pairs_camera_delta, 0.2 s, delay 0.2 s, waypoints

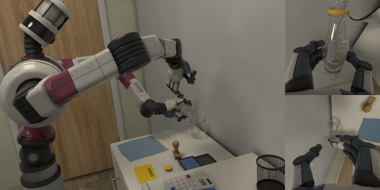R 182 -36 1260, 33 58 74, -79 60 -11, 58, tips 0 -38 145, 23 37 147, 0 37 147, -23 37 146. L 234 74 1567, 87 3 49, -9 99 10, 51, tips 0 40 145, 23 -28 146, 0 -29 146, -23 -30 147. Camera 668, -12 -95 -29

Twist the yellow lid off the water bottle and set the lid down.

R: position x=+0 y=+1 z=+0 rotation rx=-0.3 ry=+0.0 rz=+0.2 grip=+1 thumb thumb_x=+0 thumb_y=-1 thumb_z=+0 index index_x=+0 index_y=+0 index_z=+0 middle middle_x=+0 middle_y=+1 middle_z=+0 ring ring_x=+0 ring_y=+1 ring_z=+0 | L: position x=-1 y=-5 z=-3 rotation rx=+2.9 ry=-0.6 rz=+0.9 grip=-14 thumb thumb_x=+0 thumb_y=-32 thumb_z=-9 index index_x=+0 index_y=+15 index_z=-3 middle middle_x=+0 middle_y=+16 middle_z=-4 ring ring_x=+0 ring_y=+17 ring_z=-5
